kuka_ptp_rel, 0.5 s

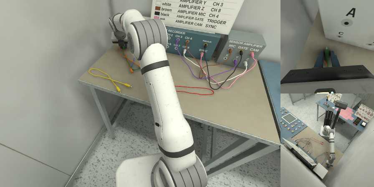R joints -11 42 67 -16 44 31, 814 104 15, 50 -10 -86, -19 -98 0, 22. Torso joints 307. Base. Head -10 49. Camera 0 137 475, 64 -11 -76, -17 -98 0

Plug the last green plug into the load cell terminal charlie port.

PTP_REL {A1 0.09, A2 0.23, A3 -0.42, A4 0.42, A5 0.41, A6 -0.39}
GRIP(1.6)
